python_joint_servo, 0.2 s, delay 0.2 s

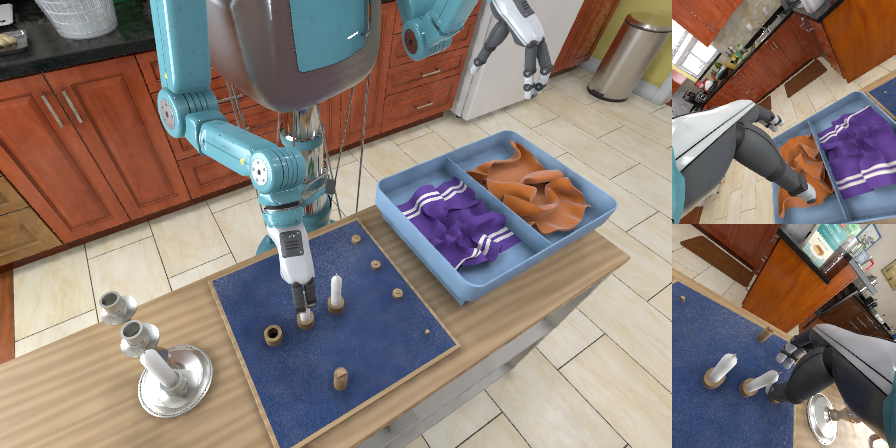R joints -1 14 2 104 -7 -71 37, 418 -355 135, 0 1 -100, 83 -55 0, 35, tips 15 22 125, 23 72 125, 7 72 125. L joints 30 1 -21 123 -3 -114 20, 448 127 372, 0 0 -100, -100 0 0, 96, tips 15 12 123, 21 -106 124, 4 -106 125. Torso joints 478. Base. Camera 702 -559 713, -46 46 -75, 69 72 2
right.servo_j([-0.021, 0.242, 0.026, 1.813, -0.124, -1.234, 0.646])
right.gripper.move(0.035)
right.move_thumb(0.015, 0.022, 0.125)
right.move_index(0.023, 0.072, 0.125)
right.move_middle(0.007, 0.072, 0.125)
left.servo_j([0.528, 0.014, -0.373, 2.141, -0.045, -1.996, 0.352])
left.gripper.move(0.096)
left.move_thumb(0.015, 0.012, 0.123)
left.move_index(0.021, -0.106, 0.124)
left.move_middle(0.004, -0.106, 0.125)
torso.move(0.478)
base.move(0.000, 0.000, 0.000)

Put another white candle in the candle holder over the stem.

right.servo_j([-0.024, 0.220, 0.016, 1.671, -0.159, -1.090, 0.678])
right.gripper.move(0.015)
right.move_thumb(0.016, 0.032, 0.123)
right.move_index(0.023, 0.068, 0.124)
right.move_middle(0.006, 0.067, 0.124)
